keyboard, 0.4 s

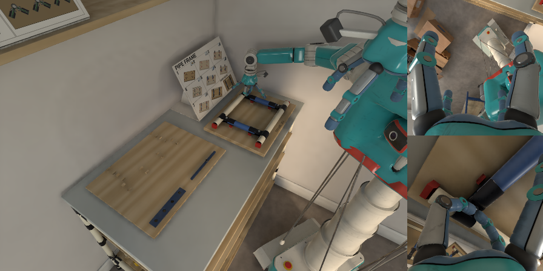R 249 765 1111, 6 100 -3, -57 0 -82, 3, tips 0 -8 110, 96 0 108, 0 8 110, -96 0 108. L 248 225 291, 0 100 0, -45 0 89, 126, tips 0 73 123, 73 0 123, 0 -73 123, -73 0 123. Base. Camera 1616, 0 70 72, 100 0 0

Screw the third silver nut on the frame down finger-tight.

R> r2 i3 e44 l2 z5 thumb 0 -1 1 middle 0 1 1
